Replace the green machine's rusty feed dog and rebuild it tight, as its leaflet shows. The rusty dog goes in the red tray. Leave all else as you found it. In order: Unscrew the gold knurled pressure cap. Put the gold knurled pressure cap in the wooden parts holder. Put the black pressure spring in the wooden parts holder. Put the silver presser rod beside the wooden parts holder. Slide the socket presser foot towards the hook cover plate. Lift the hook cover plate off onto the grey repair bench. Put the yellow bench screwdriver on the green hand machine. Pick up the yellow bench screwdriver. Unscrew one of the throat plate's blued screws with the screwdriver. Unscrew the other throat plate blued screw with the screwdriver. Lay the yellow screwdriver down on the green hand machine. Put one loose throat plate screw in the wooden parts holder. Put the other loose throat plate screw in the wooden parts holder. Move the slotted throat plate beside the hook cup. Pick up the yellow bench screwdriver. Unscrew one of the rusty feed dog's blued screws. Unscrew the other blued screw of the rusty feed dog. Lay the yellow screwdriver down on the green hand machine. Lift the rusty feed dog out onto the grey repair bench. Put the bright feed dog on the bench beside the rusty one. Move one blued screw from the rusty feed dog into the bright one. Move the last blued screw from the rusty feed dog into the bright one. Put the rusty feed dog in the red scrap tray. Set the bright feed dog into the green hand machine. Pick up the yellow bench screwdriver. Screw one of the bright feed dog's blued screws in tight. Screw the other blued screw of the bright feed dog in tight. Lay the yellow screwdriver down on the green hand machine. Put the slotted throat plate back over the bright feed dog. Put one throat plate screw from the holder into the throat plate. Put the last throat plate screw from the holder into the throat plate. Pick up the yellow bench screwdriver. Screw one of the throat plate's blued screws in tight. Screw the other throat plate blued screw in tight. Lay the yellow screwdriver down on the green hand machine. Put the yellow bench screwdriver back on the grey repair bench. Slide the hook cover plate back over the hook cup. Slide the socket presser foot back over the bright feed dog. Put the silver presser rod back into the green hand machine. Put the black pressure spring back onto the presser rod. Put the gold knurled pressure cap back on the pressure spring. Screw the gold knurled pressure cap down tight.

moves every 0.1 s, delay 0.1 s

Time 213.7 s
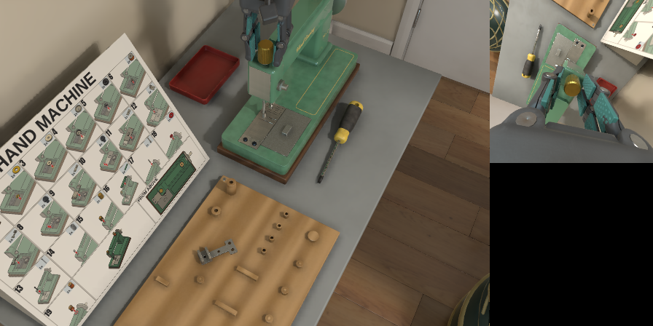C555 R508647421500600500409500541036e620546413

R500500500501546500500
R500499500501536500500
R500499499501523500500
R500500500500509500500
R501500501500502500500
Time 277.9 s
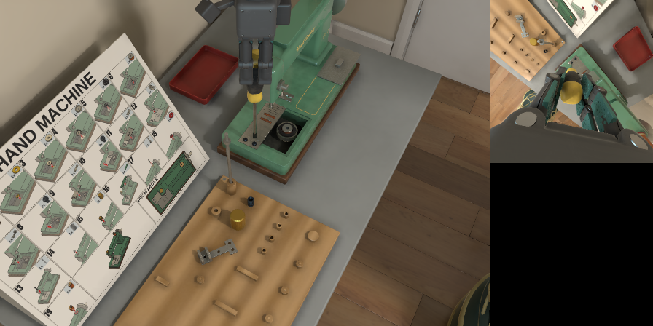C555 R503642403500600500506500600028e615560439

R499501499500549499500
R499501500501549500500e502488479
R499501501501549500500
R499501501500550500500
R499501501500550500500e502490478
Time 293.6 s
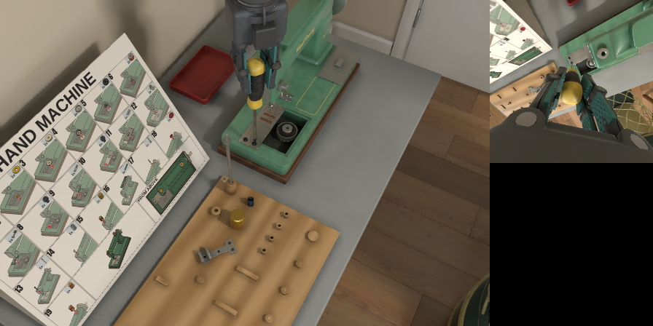C555 R503646403500600500594500534028e613567445

R501502500500466500500
R501500500500454501500
R501500500499448501500
R500500500499447500500
R500500500499447500500
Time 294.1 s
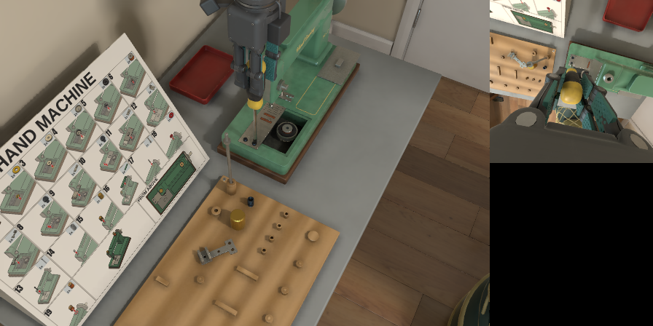C555 R503646403500600500537500593028e612574451

R501500500499448500500
R501500500499448501500
R501500500499448500500e498511507
R500500500499449500500e497514508
R500500500500449500500
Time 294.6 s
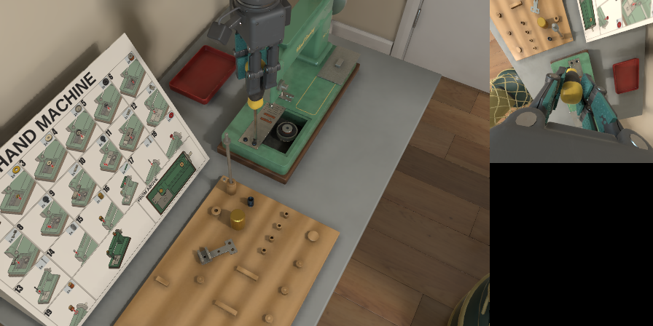C555 R503646403500600501441500581028e610581456

R500500500499449500500
R500500500499450500500
R500500500499450500500
R500500500499450500500
R500500500499450500500
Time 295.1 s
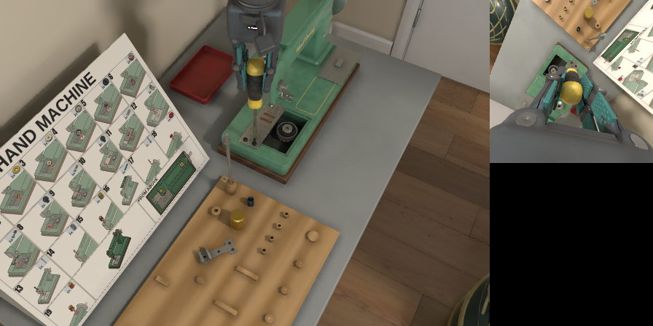C555 R503646404500600501400500497028e609588459

R500499499500460500500
R500496499500483500500
R500494499500508499500
R501494499500531499500
R501497500500545500500
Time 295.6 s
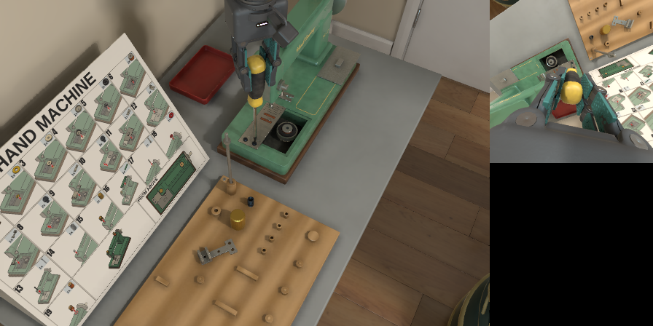C555 R503645403501600500401501484028e609588459

R501498500500550500500
R501499500500550500500
R500499499500551500500
R500499499500550500500
R501500499500550499500
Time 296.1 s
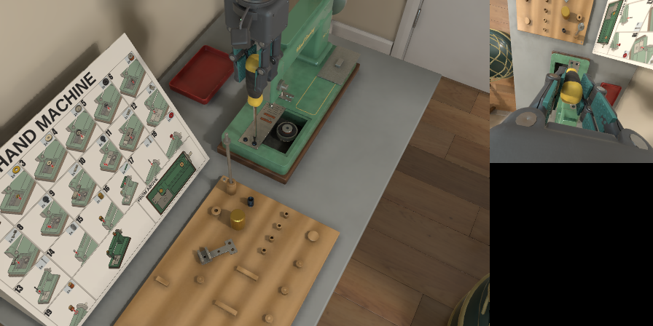C555 R503644403500600500431500572028e610582457

R501500499500550500500
R500499499500550500500
R500499499500550499500
R500499499500551499500
R500499499501552500500
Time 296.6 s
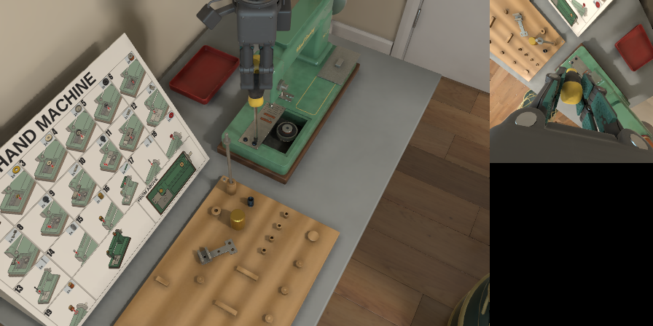C555 R503644403501600499522501598028e611576453

R500499499501553500500
R500499499500552500500
R500500499500546500500e502493495
R500499500500536500500
R500499500500524500500
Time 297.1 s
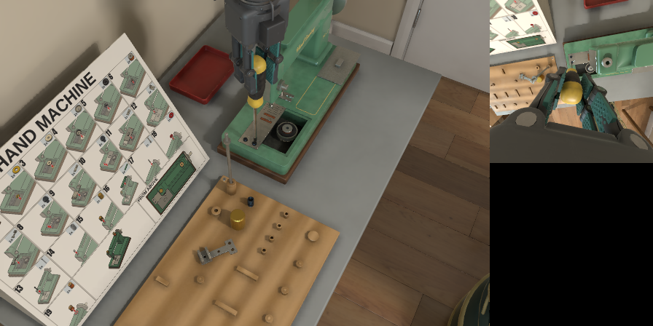C555 R503644403500600500590500544028e613571449

R500499500500515500500
R500500499500507500500
hold
hold
hold
R500501501500501500500
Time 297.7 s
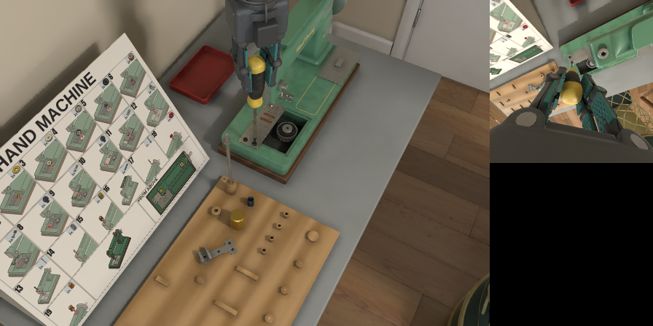C555 R503644403500600500595501531028e613570448

R500502502500502500500
R500503501
R501502500500499500500
R501502499500491500500
R500502499500480500500
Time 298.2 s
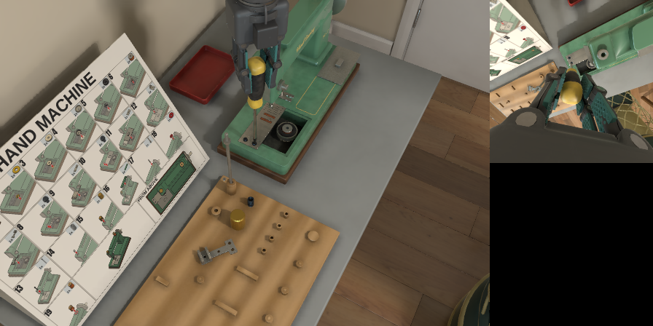C555 R503646403500600500594500535028e613571449

R500501500500465500500
R500501501500454500500
R501501501500449501500
R501501500499448501500
R500500500499447500500
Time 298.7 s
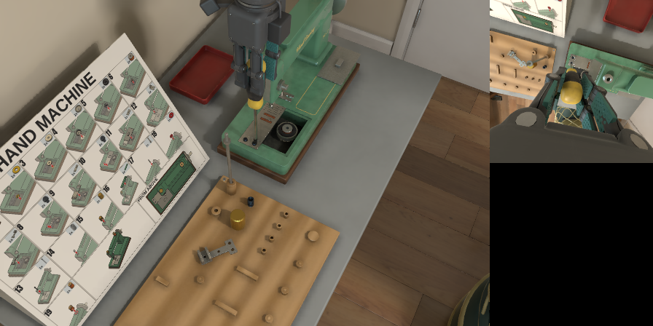C555 R503646403500600500545500589028e611576453

R500500500499448500500
R500500500499448500500
R501500500499448500500
R500500500499448500500e497518509
R500500500499449500500
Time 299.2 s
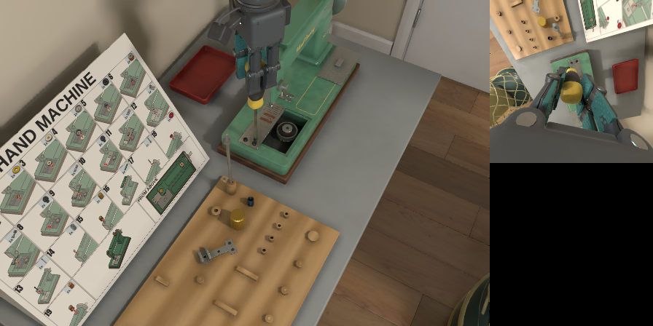C555 R503646403500600501440499580028e609585458

R500500501499448500500
R500500500499449500500
R500500500499450500500
R500500499499450500500
R500500499499451500500
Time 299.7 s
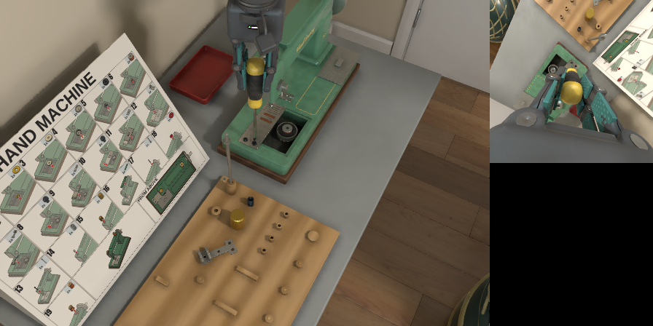C555 R503646404500600501400500495028e608591460

R500499499500462500500
R500496499500485500500
R501494499500511499500
R501494499500533499500
R501496500500546500500
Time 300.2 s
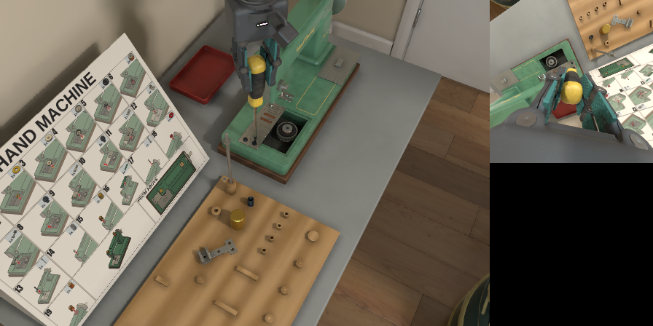C555 R503644403501600500401501486028e608591460

R500498500500550500500
R501499500500550500500
R501500499500550500500
R500499499500550500500
R500500500500551499500
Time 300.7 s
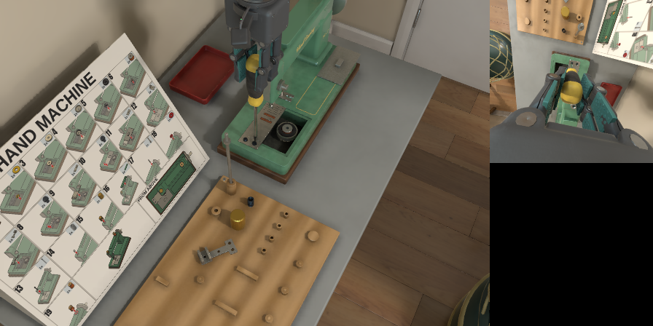C555 R503644403500600500433500574028e609585458

R501500500500550499500
R500499499500550500500
R500499499500550500500
R501499499500551500500
R500499499500550500500
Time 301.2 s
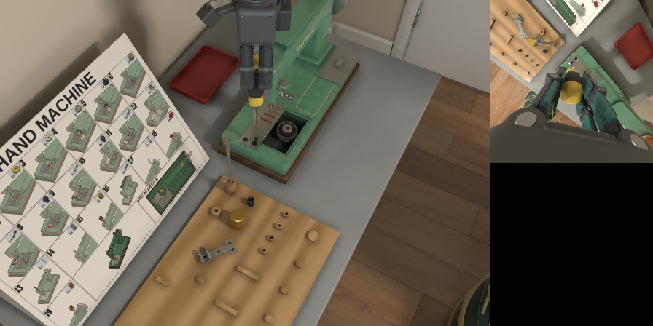C555 R503644403500600499523501597028e611579456

R500499499500551499500
R500499499500551499500
R500500499501546500500
R500499499501537500500e501495496
R500499499500524500500
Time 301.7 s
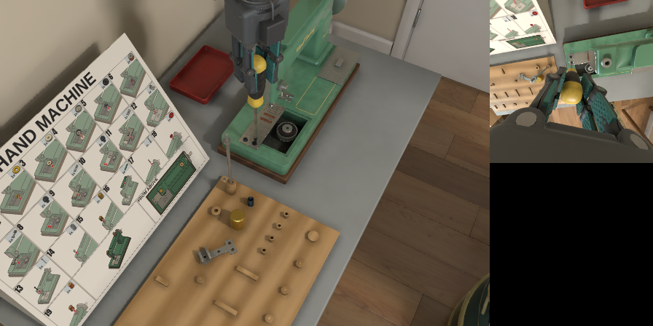C555 R503644403500600500590500544028e612574452

R500500500500514500500
R501499500500507500500
hold
R500500500
hold
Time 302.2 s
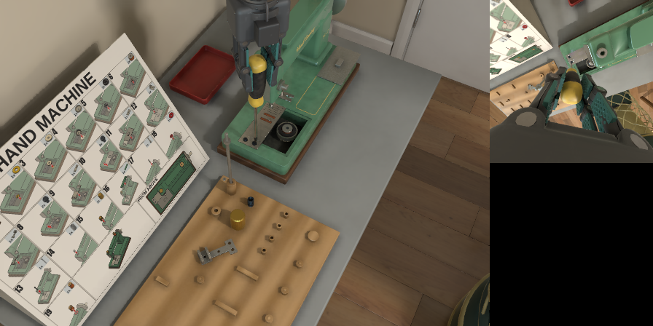C555 R503644403500600500595500531028e612573452

hold
hold
R500501501500503500500
R499502502500506500500
R499503501
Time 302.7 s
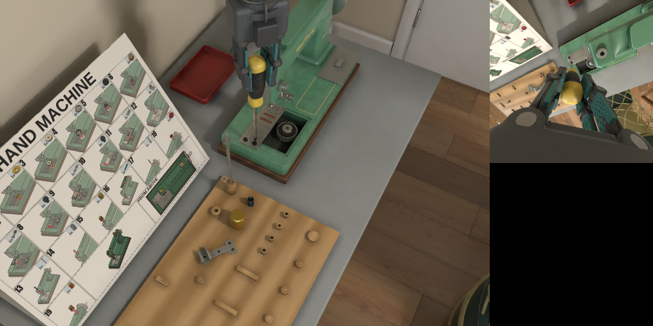C555 R503645403500600500596500527028e612574452

R500502500500499500500
R501502500500490500500
R500501500500480500500
R500501499500466500500
R500501499500454500500
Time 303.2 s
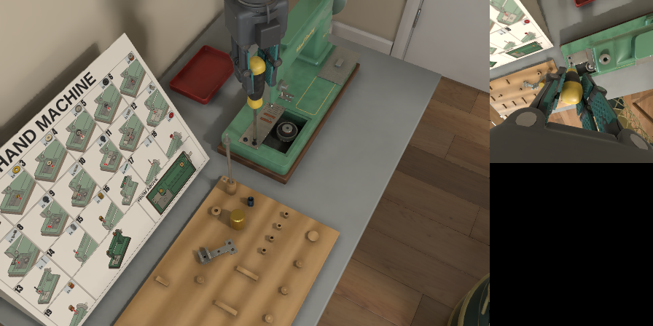C555 R503646403500600500583500555028e611576453

R501500500499448500500
R501500500499448500500
R501500500499449500500e497519511
R500500500499449500500
R500500500499449500500
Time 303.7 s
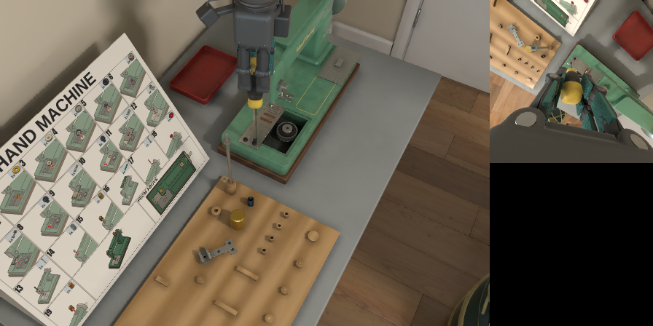C555 R503646403501600500499500600028e609585458

R501500500499450501500
R501500499499450501500
R500500500499450500500
R500500500500449500500
R500500500500450500500
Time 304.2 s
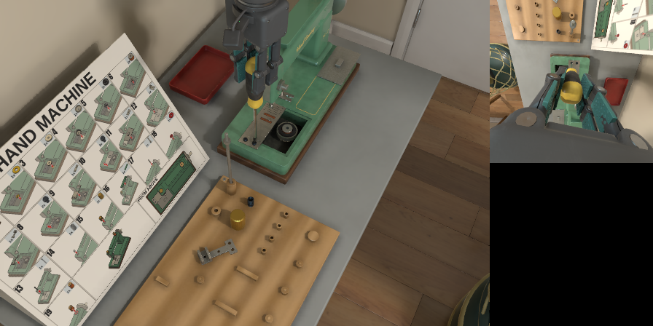C555 R503646404500600501417500556028e609590460

R500500500499450500500
R500500500499450500500
R500500499500449500500
R500500499500455500500
R500497499
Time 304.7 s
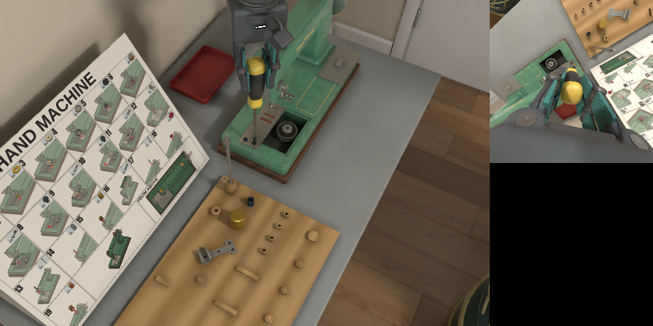C555 R503646404500600501406500466028e608595461

R500495499499503499500
R501494499500527499500e502487495
R501496499500544500500e504483496
R501497499500550500500e503487497
R501499500500550500500
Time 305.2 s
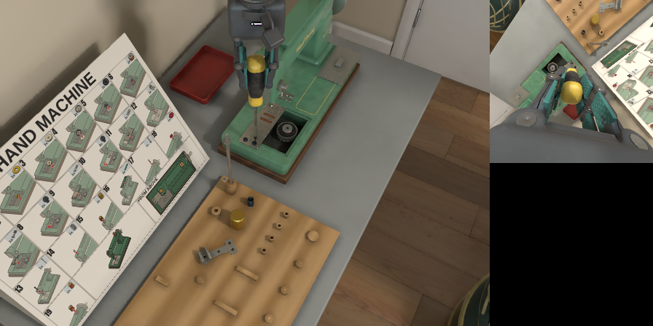C555 R503644403500600500402500519028e609589460

R500500500500550499500
R500499499500550499500
R500499499500550500500
R501499500500550500500
R501499501500550500500
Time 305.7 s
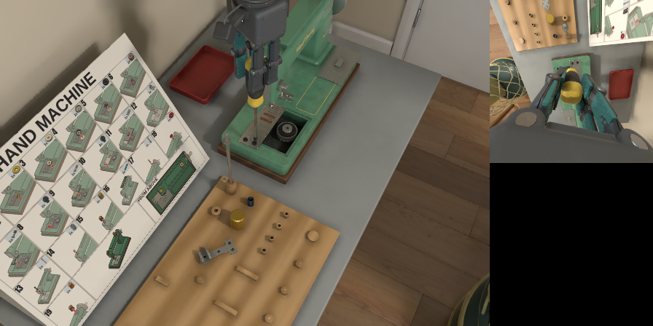C555 R503644403501600500461501592028e610584458

R500499499500549500500
R500500499500551499500
R500499499500551499500
R500499499501551500500
R500499499501552500500
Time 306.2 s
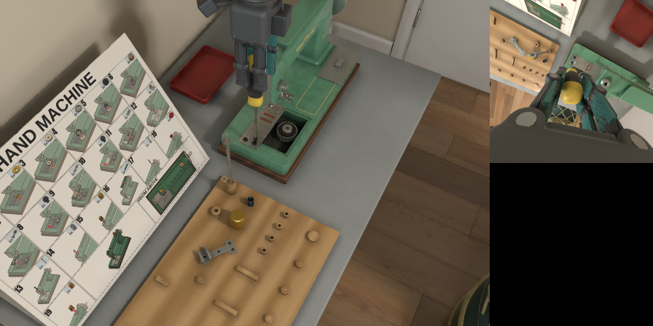C555 R503644403500600500554500584028e611577454

R500499499500547500500
R501500500500539500500
R500500500500528500500
R500499499500517500500
R500500499500508500500
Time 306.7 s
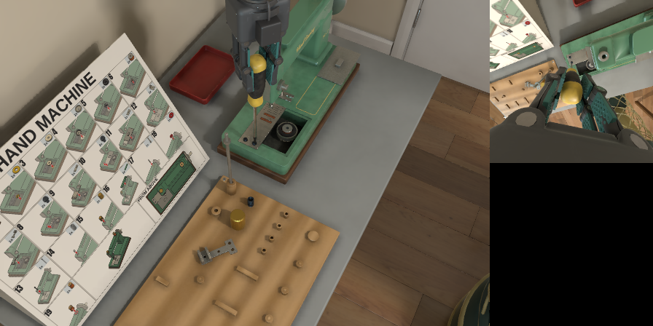C555 R503644403499600500594501534028e612573451

R500499500500503500500
hold
hold
hold
R501501500500501500500
R500503501
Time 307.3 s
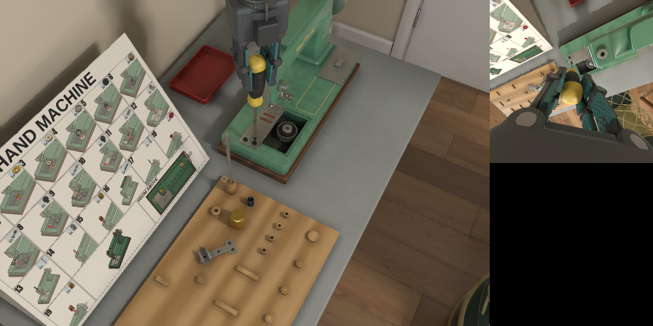C555 R503644403500600500595501531028e612572451

R500503501
R500502500500498500500
R500502500500490500500
R500502500500480500500
R500501500500466500500
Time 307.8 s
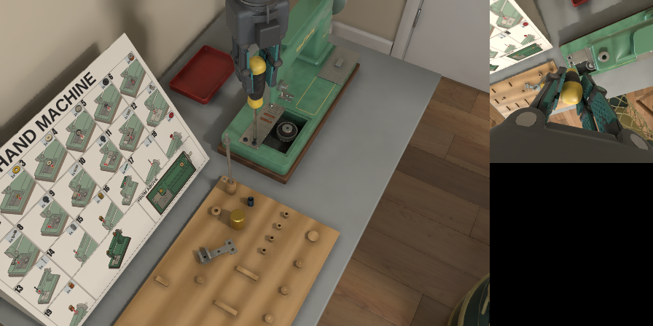C555 R503646403500600500589500545028e612574452

R501501500500454500500
R501500500500449500500
R501500500499448500500
R500500500499449500500
R500500500500449500500
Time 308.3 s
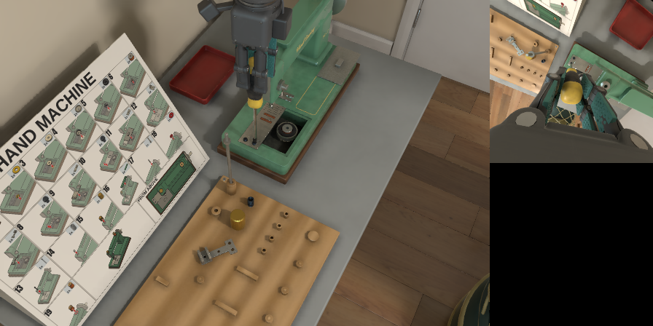C555 R503646404500600500515500599028e610581457

R501500499500448500500e496518508
R501500500499448500500
R500500501499448500500
R500500500499449500500
R500500499500448500500
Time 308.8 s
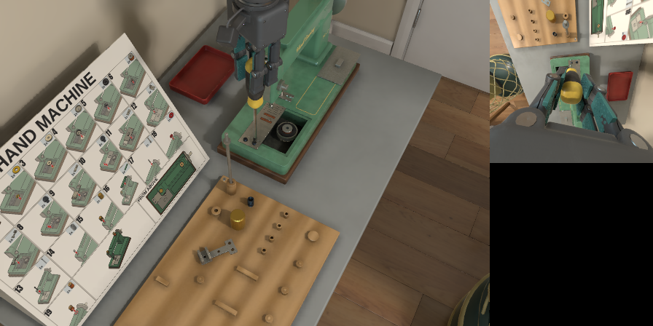C555 R503646404500600500425500566028e609589460

R500500500500449500500
R500500500499450500500
R500500500499451500500
R500500499500451500500
R500499499500462500500
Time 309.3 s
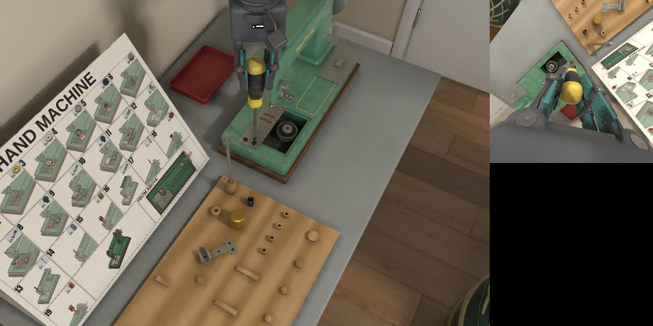C555 R503646404499600501403500476028e608594461

R500496499500486499500
R501494500499511499500e501490496
R501494499500533499500
R501496499500546500500
R500499499500550500500
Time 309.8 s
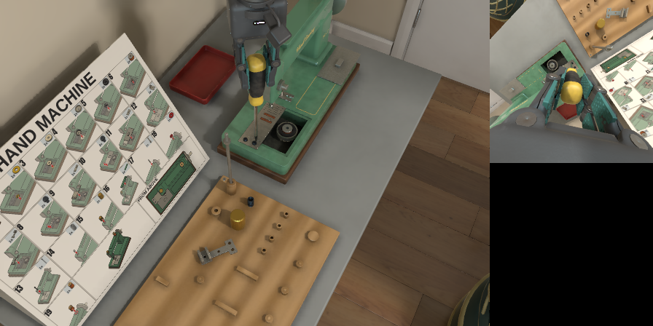C555 R503644403500600500400500506028e609590460

R500500500500550500500
R501499500500550500500
R501498499500551500500
R501499499500551499500
R500500499500550499500
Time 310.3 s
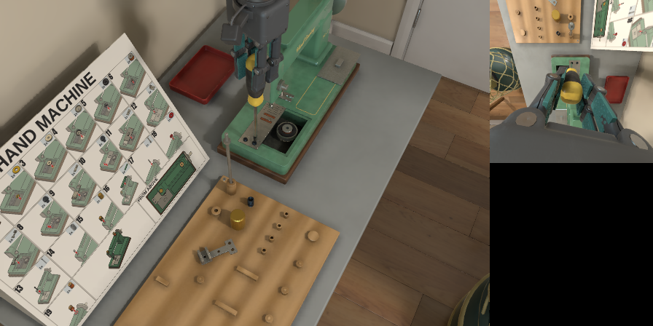C555 R503644403501600500448500586028e610584458

R500500499500550500500
R501499500500551500500
R501499500500550500500
R500499499500550499500
R500500498500551499500
